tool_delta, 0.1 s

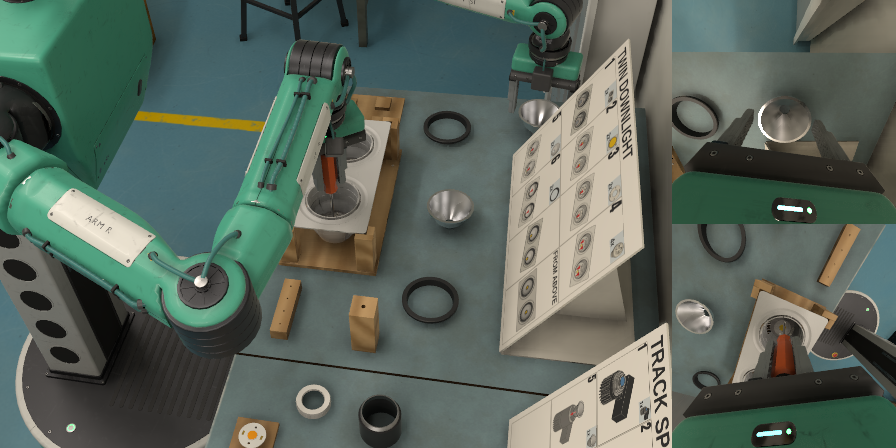R -68 923 930, 1 100 -1, -93 0 -37, 25. L 300 1016 1172, 0 100 0, 93 0 -36, 87. Base. Camera 1868, -5 74 67, 100 6 0

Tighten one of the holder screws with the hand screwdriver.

R500500499500500504475 L500500500 B500500500
